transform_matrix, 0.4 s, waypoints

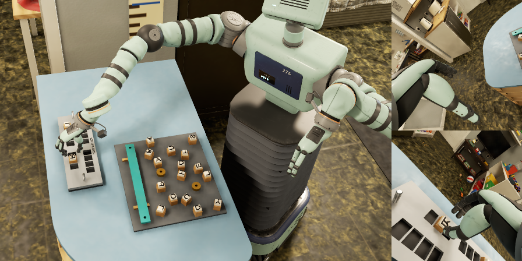R 728 -376 66, 0 0 -100, 84 -54 0, 29, tips 13 18 104, 18 60 105, 3 60 105. L 484 283 336, 0 0 -100, -100 0 0, 81, tips 13 10 103, 18 -89 104, 3 -90 105. Base. Camera 1359 541 1308, -57 -39 -72, -63 77 8
right matrix: 0.545 0.838 -0.002 0.728 0.838 -0.545 0.000 -0.376 0.000 -0.002 -1.000 0.066; gripper: 0.029; thumb: 0.013 0.018 0.104; index: 0.018 0.060 0.105; middle: 0.003 0.060 0.105
left matrix: 0.001 -1.000 -0.003 0.484 -1.000 -0.001 -0.001 0.283 0.001 0.003 -1.000 0.336; gripper: 0.081; thumb: 0.013 0.010 0.103; index: 0.018 -0.089 0.104; middle: 0.003 -0.090 0.105
base: 0.000 0.000 0.000

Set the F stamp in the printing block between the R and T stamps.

right matrix: 0.556 0.831 0.000 0.701 0.831 -0.556 0.003 -0.353 0.003 -0.002 -1.000 0.102; middle: 0.003 0.061 0.105
left matrix: 0.001 -1.000 -0.001 0.484 -1.000 -0.001 -0.001 0.283 0.001 0.001 -1.000 0.336
